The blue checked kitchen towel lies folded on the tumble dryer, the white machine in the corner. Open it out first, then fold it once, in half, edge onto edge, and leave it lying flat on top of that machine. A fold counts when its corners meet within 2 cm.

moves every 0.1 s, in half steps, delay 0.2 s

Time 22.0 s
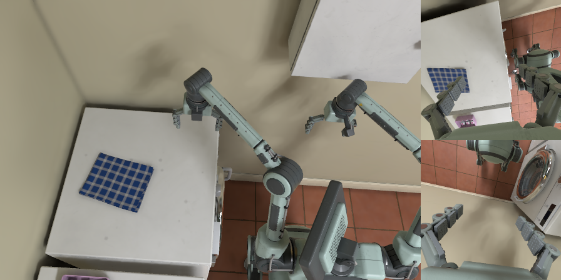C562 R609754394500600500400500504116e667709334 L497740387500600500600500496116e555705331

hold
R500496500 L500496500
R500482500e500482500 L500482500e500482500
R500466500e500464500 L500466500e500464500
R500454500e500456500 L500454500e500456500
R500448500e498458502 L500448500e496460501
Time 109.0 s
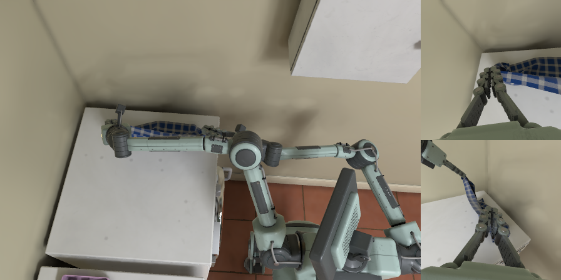C562 R505753385417533546554521582002e636755373 L423752389467570564594522525001e527698346

R495582434484482487500 L493584432478514486500
R495580434484482487500e498524500 L493584432478514484500
R495582432484482485500 L493582432478514484500
R495580432484482485500 L493580432478514484500
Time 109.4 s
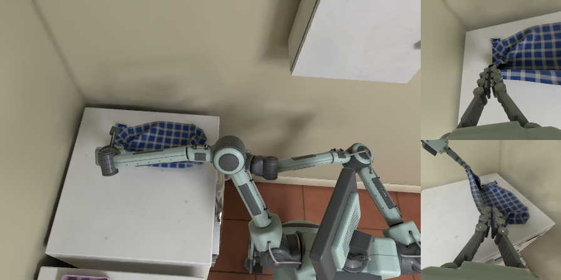C562 R504771371416545531546527585002e635762373 L421770374481582554598514513001e516703344

R496574430486484487500 L494578430478512486500e449532487
R498568429488486490500 L496572428482512489500
R498554431491490492500 L495558432485510491500
R498542437493492495500 L497548437487508494500
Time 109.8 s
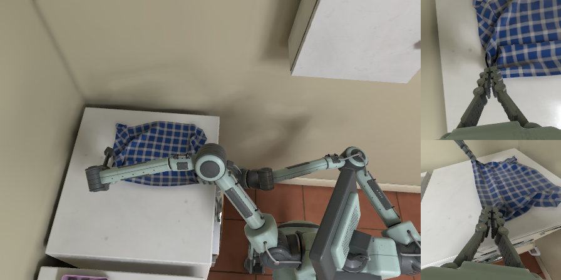C562 R503786357418555517539531587002e633766373 L420786360494590543600506502001e507709342

R497530445497494495500e487506494 L496536449491506494500
R499524459496496497500e492472499 L496526461493504495500
R500512478e494468499 L500514478
R501504494
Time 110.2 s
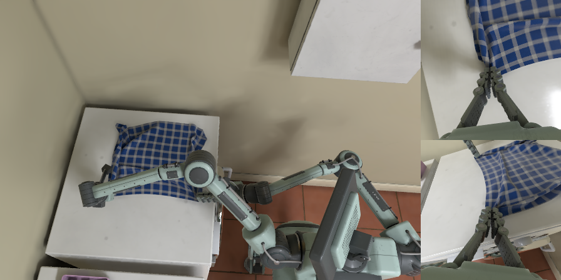C562 R502794344419558511536533587002e630770371 L419795348501593536600500497001e500714339

hold
hold
hold
hold
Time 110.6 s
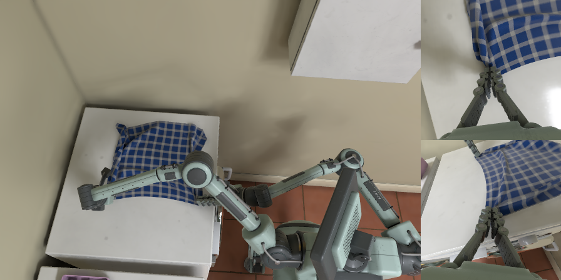C562 R502796343420559510535534587002e629766371 L419796346502594534600500496001e499714339

L498502500
R500498502
hold
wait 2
L500502500500500500536
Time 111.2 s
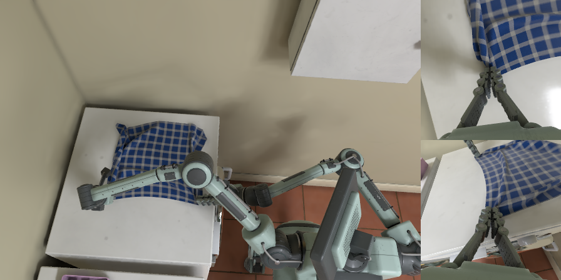C562 R502795343419558510535534587002e629766371 L419796346502594534600500496001e498714339

L498504502
L490504500
L484504501
L480504501
L477506502
L478504500
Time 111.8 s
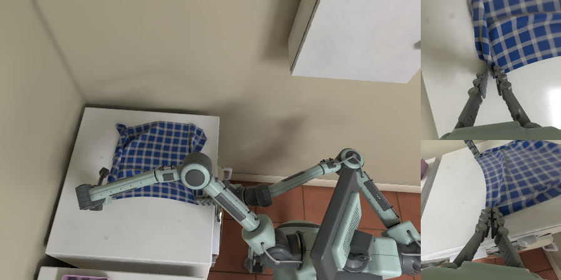C562 R503795343419558510535534587002e629766371 L417796346502594534600500496030e496716337

L482504501
L486500502
L489492502
L491474505500494502500
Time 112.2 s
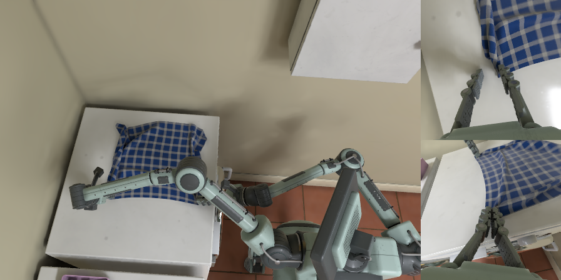C562 R503795343419558510535534587002e629766371 L413796346502594534600499496038e494719336

L492460509500488502492
L493456519500486502500
L494464525500484500500
L496478526500484500500
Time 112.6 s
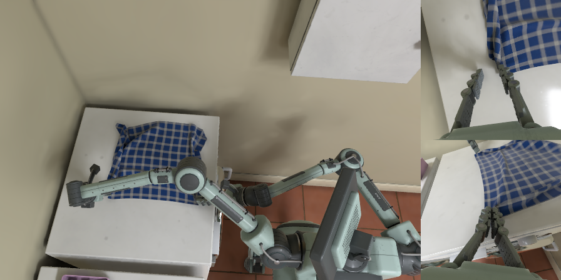C562 R502795343420559510535534587002e629766371 L411791347500594534600500501038e494718336

L496488522500486500500
L498496514
hold
L500500500
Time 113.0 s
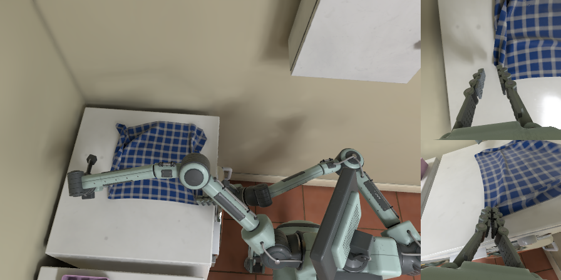C562 R502795343420559510535534587002e629766371 L410786352496594534599500512030e497717339

hold
hold
hold
L503510509490498498470
L505518517478498498500
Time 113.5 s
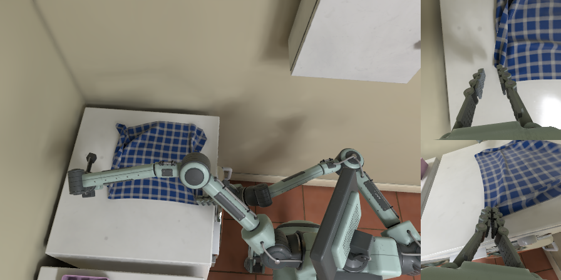C562 R502795343420559510535534587002e629766371 L410786353496594534599500513030e497717339

L505524517474500498500
L506528513474500496500
L505526507478500496500
L505522505484500497500
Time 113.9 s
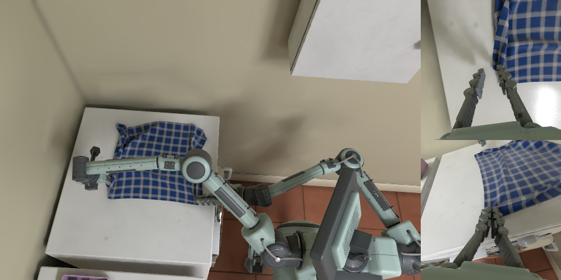C562 R502795343420559510535534587002e629766371 L411791356498599516599500513024e497724346

L502512502492500499500
L500502500
hold
hold
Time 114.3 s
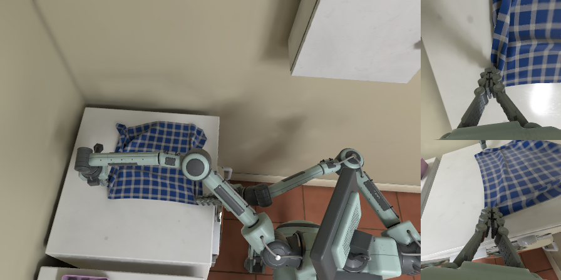C562 R502795343420559510535534587002e629766371 L412794357499600509599500513000e497727348

L500502500
L500510500
L502520502
L502522502
L502518500
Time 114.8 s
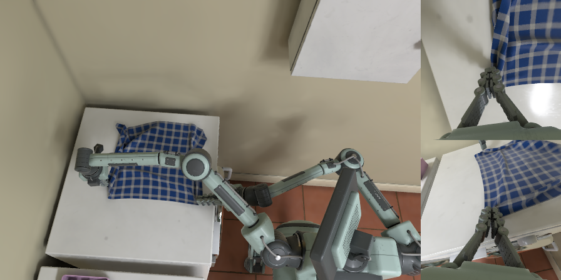C562 R502795343420559510535534587002e629766371 L412794357499600509599500513000e497727348

L502506500
L500500498
L491500494
L484502487
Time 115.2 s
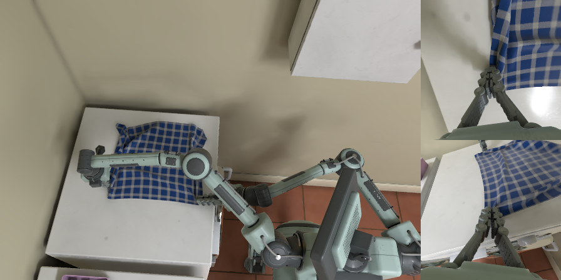C562 R503795343419558510535534587002e629766371 L412797357499600509599500513000e498728349

L481504483
L477502482
L473502481
L470504483
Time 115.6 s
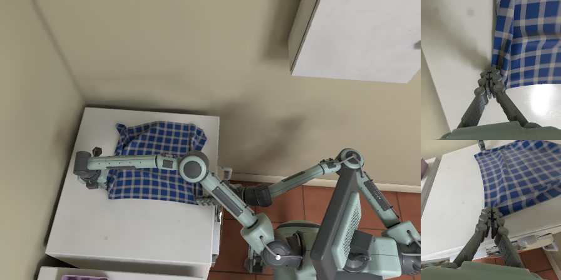C562 R503795343419558510535534587002e629766371 L409797354499600509599500513000e493730346

L470504485
L465504488
L461504491
L461506493
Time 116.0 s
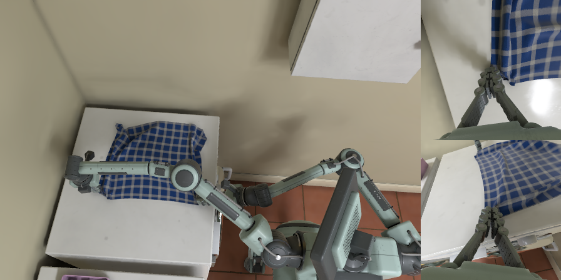C562 R503795343419558510535534587002e629766371 L403797351499600509599500513000e489733341

L460506495
L470506497
L484506497
hold
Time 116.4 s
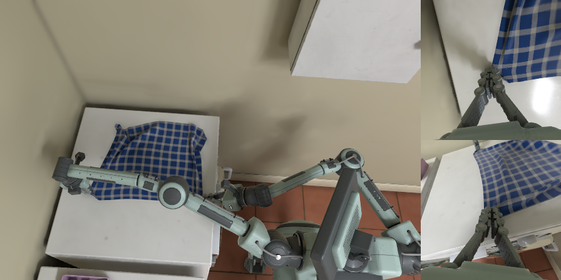C562 R503795343419558510535534587002e629766371 L395797350499600509599500513000e477745325

hold
hold
Le497510493
R500502500500498500524
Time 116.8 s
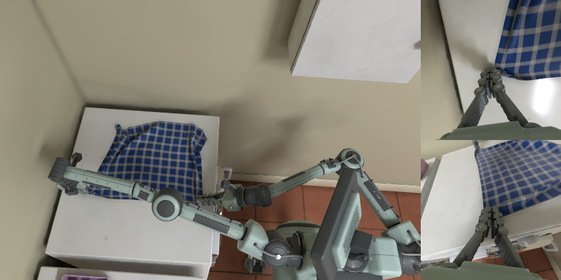C562 R502795343419558510535534587002e629766371 L394797349499600509599500513000e476747323

hold
hold
hold
hold
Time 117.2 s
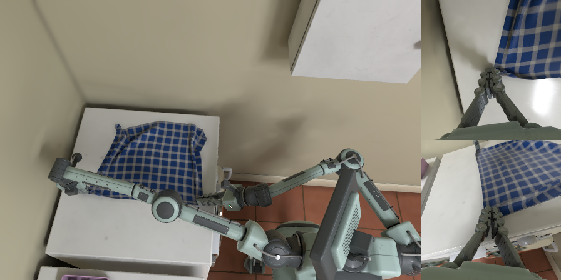C562 R503795343419558509535534587002e630767371 L394797350499600509599500513000e476748322

hold
hold
R497502504
R495504505
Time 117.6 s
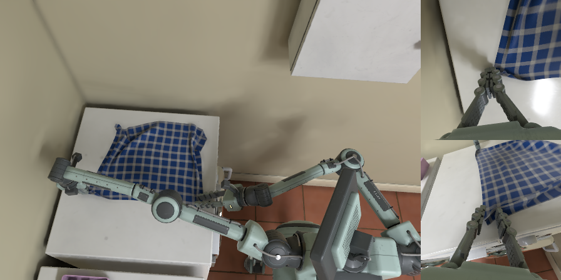C562 R503795343419558509534534587026e630767371 L394797349499600509599500513000e476748322

R501504504
R512504500
R520504499
R522504500
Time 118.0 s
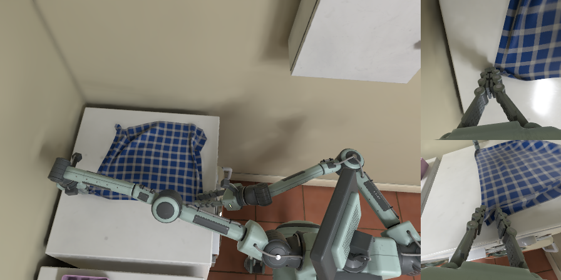C562 R503795343419558509534534587025e631767371 L394797349499600509599500513000e476748322

R518494501
R512482504
R507468519e511472506
R503458543500502498474
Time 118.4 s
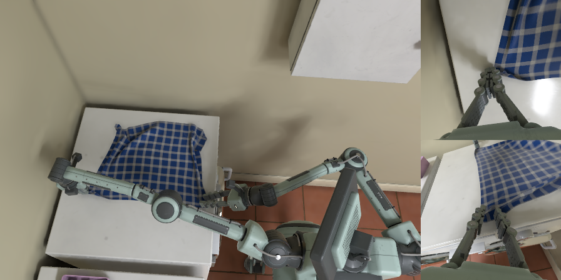C562 R507795343419558509535534587026e634766373 L394797349499600509599500513000e476748322

R499462569504502499500 L496504499
R493472588512500500500 L494504497
R491480600516500501500 L495504493
R491486604518502499500 L496504487e506490511
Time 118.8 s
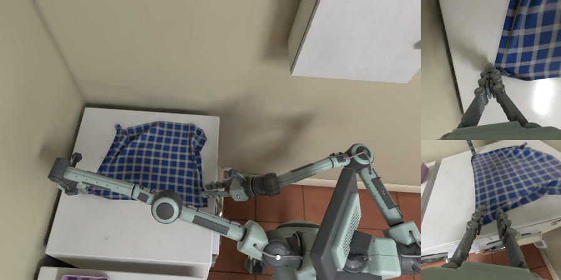C562 R508787352420559511536533588026e637761374 L394797349499600509599500513000e476748322

R490492606520504499500 L499504484e510478524
R488500606520504499500 L499504484e511480520
R485506603522504500500 L498504486e506486511
R481514600523506498500 L496504487
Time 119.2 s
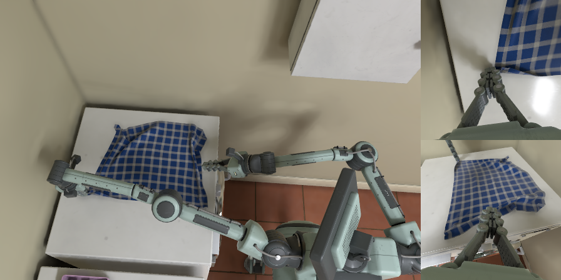C562 R506784378420557520537519591000e638758374 L394797347499600510599500513000e477745324

R479520590521506497500 L497504491
R481524576517504497500
R486526560512504500500
R487532540
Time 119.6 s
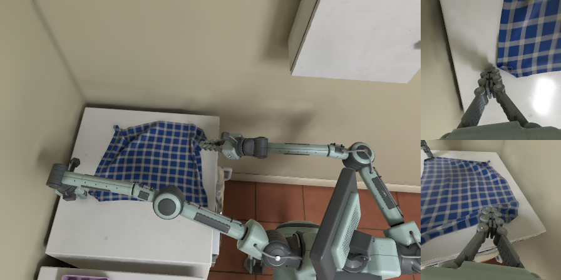C562 R502787399422554531540504592000e633759373 L393798345499600509599500513000e477744324

R492526523
R497510508502500500500
hold
hold
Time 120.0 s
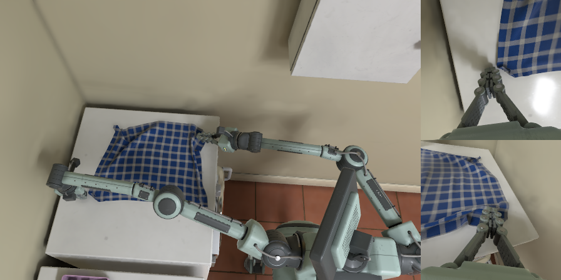C562 R500792407422553534541500591000e631762372 L393798345499600509599500513000e477744324

hold
hold
R498502500
hold
hold
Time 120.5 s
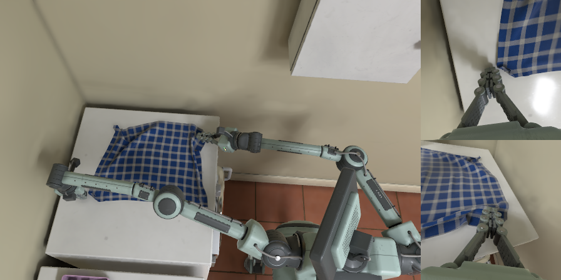C562 R500792407422553535541500591000e631762372 L393798345499600509599500513000e477744324

R500502500 L500500500500498500500
L502490500500488500500
L505480505500476500500
L522472516502470500500
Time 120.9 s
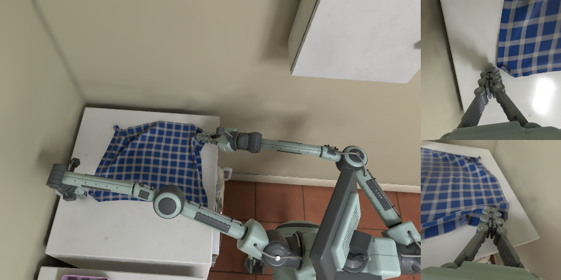C562 R499793406423553535541500591000e631762372 L393798345499600509599500515000e478744325

L537474520502466500500
L553482525502464500500
L557498524500464500500
L545514520500464500500
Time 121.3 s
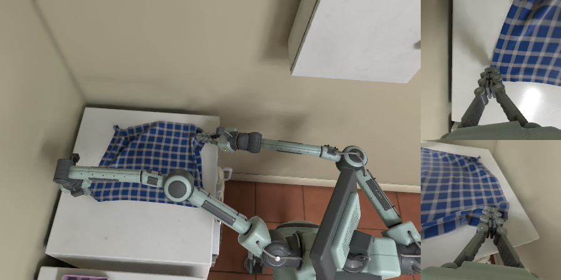C562 R499793406423553535541500591000e631762372 L401792349496599510591500541000e488732339

L528524513500466500500
L513524504500478500500
L506520501
L502514500
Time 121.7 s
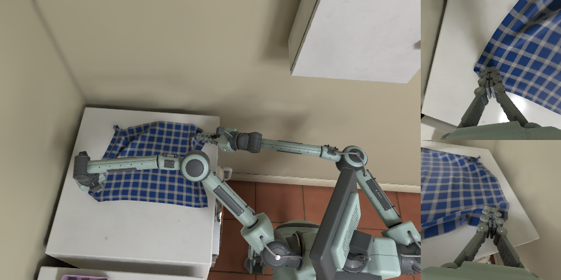C562 R499793406423553535541500591000e631762372 L407796352493599510580500561000e496729348

L500508500
hold
L500506500
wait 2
R498508502
R500518502
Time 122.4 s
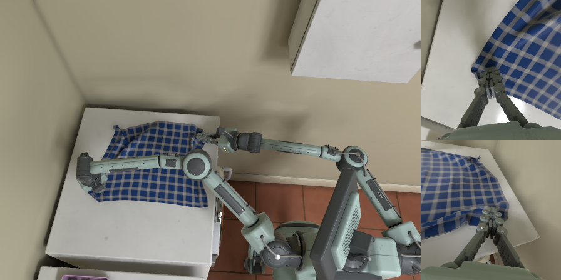C562 R500793406422553535541500591000e631762372 L408797352492599509579500562000e497730350

R500524502
R500524502
R498516500
hold
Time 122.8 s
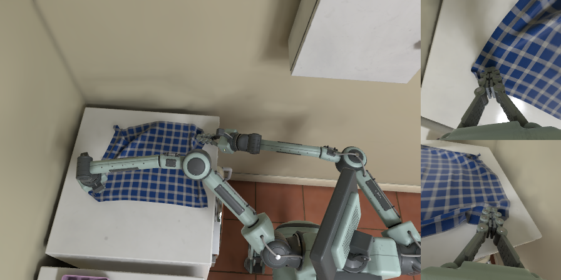C562 R500796407423553535541500591000e631764372 L408797352492599509579500562000e497730350

R501502504
R504502513
R506504523
R511504530
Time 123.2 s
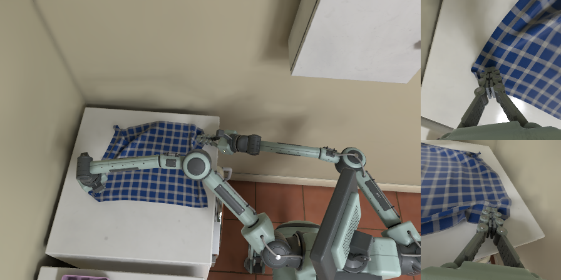C562 R500797407422553535541500591000e631765372 L408797352492599509579500562000e497730350

R517502531
R521504534
R523504532
R527504531
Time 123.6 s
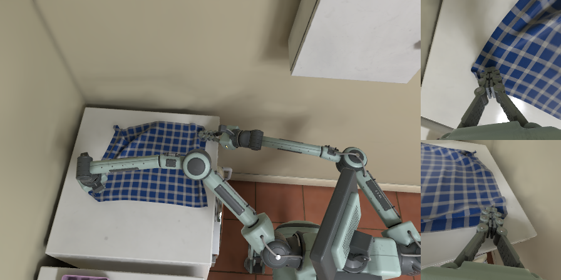C562 R503797413422553535541500591000e633766373 L408797352492599509579500562000e497730350

R529504531
R530504529
R531504532
R532504530
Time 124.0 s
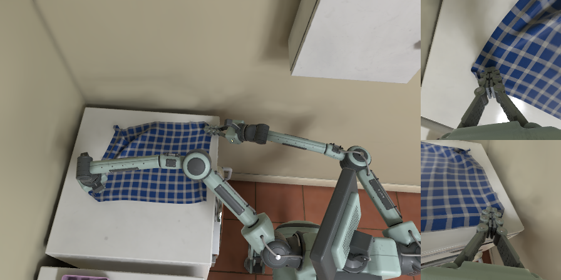C562 R508797419422552534541500591000e637766374 L408797352492599509579500561000e497730350

R530504529
R524504524
R519496517
R509484508
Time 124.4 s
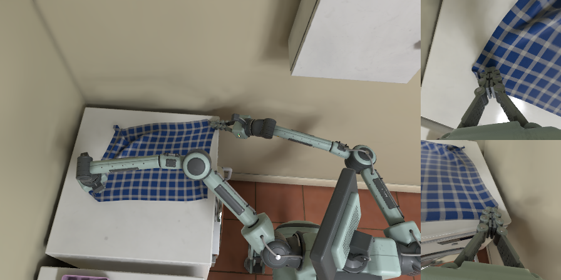C562 R514797425422552534540500591000e642767375 L408797352492599509579500561000e497730350

R497470495500500498524
R487460484
R485466483
R491484490
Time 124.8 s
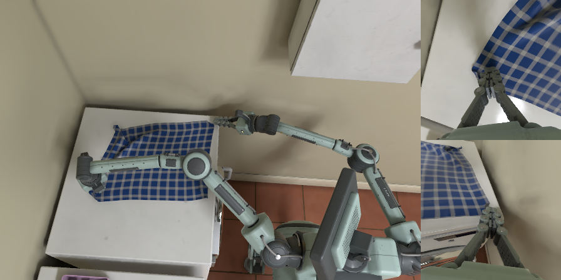C562 R516793426423553535541500591000e643764376 L408797352492599509579500562000e497730350

hold
hold
hold
hold
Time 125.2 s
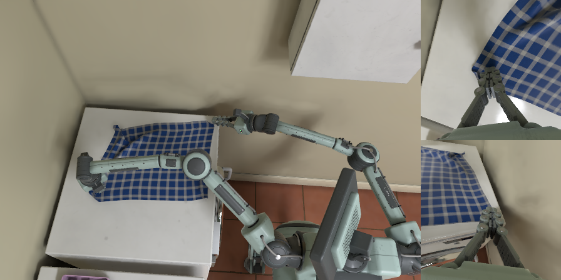C562 R515789424423553535541500591000e642762376 L408797352492599509579500562000e497730350

hold
hold
hold
hold
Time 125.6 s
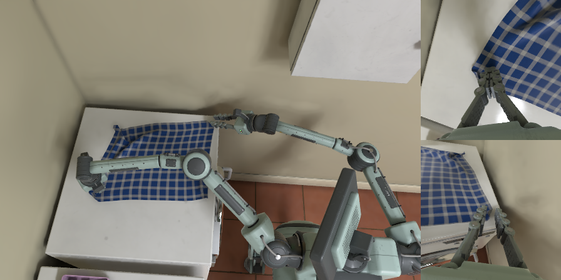C562 R515789424423553535541500591024e642763376 L408797352492599509579500562000e497730350

R492504499500508502518
R486508500500518502500
R482510497502522502500
R482512497502524502500
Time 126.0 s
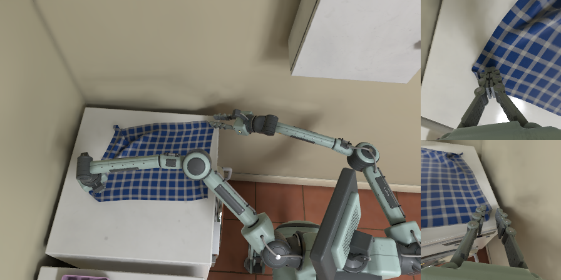C562 R514790424424553538545500590024e642762376 L408797352492599509579500562000e497730350

R482510497502522502500
R486508500502520502500
R488508500500516502500
R490506500500512500500
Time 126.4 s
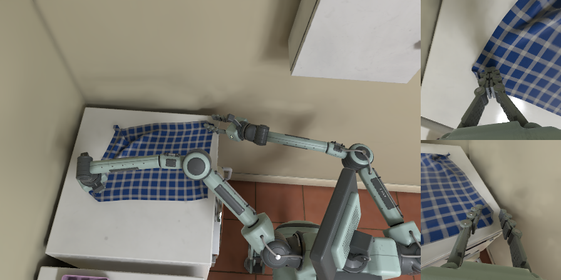C562 R510792423430551551559500581042e636762374 L408797352492599509579500562000e497730350

R494504499500508500500
hold
hold
hold
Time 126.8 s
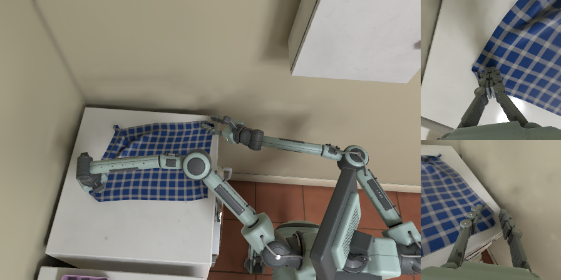C562 R508793423434550556565501576042e632762372 L408797352492599509579500562000e497730350

R503508505
R510522514
R511528516
R508524512
R505516507
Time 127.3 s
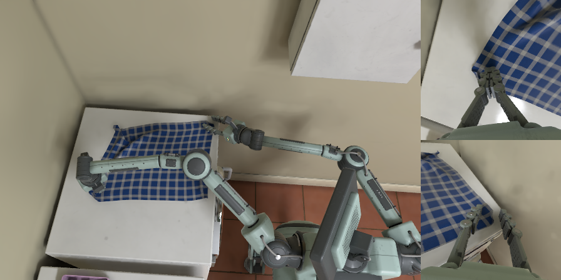C562 R510796425434550556565501576042e633763372 L408797352492599509579500562000e497730350

R505512507
R510510512500500498500
R517508519
R521506522
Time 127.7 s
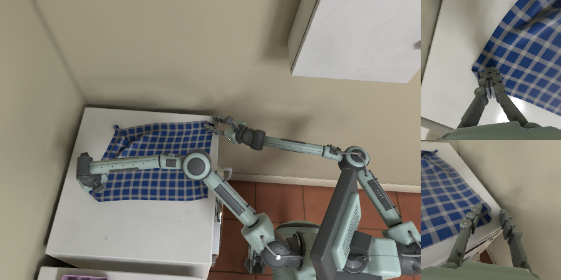C562 R511797426433549556565501576042e634765373 L408797352492599509579500561000e497730350

R522506524
R524506524
R524504524
R521504522
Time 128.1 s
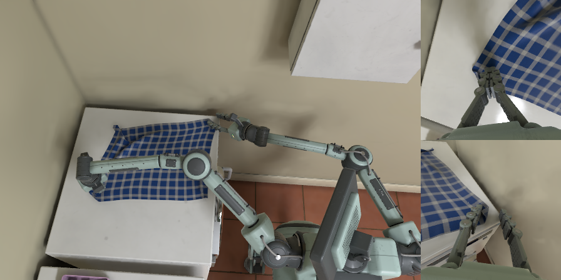C562 R515797430433549556564501576043e638765374 L408797352493599509579500562000e497730350

R515504517
R511504510
hold
hold
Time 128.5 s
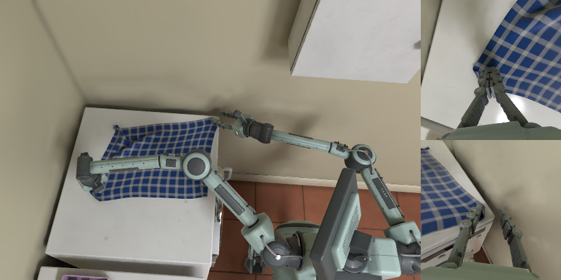C562 R518797433433550556565501576042e641765375 L408797352493599509579500562000e497730350

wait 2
R501506504
R503500505
R505492507
R496482499499498496488
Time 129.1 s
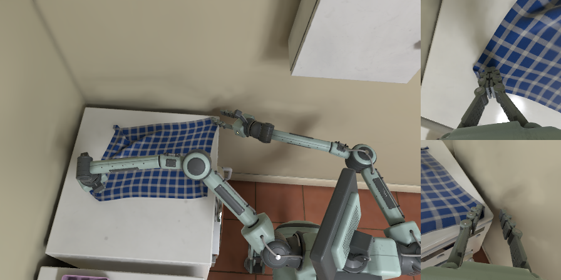C562 R519797433434550556565501576042e641765375 L408797352493599509579500562000e497730350

R479470482495490491500
R466470472494486489482
R464480472492486488500
R473490477493488491500
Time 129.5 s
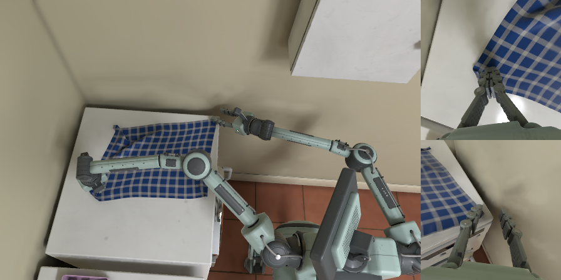C562 R517793432434553553562500578042e639762375 L408797352493599509579500562000e497730350

hold
hold
hold
hold
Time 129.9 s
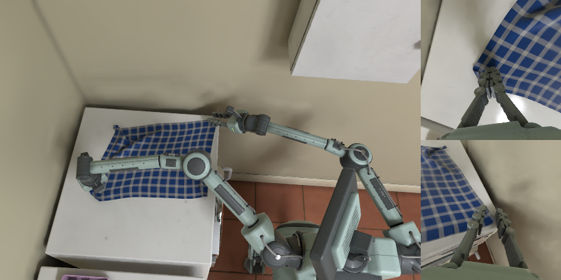C562 R512790428433559545556500583024e633759373 L408797352493599509579500562000e497730350

hold
R496510497498504500500
R491526490496512497500
R491536490497514495500
R500538500
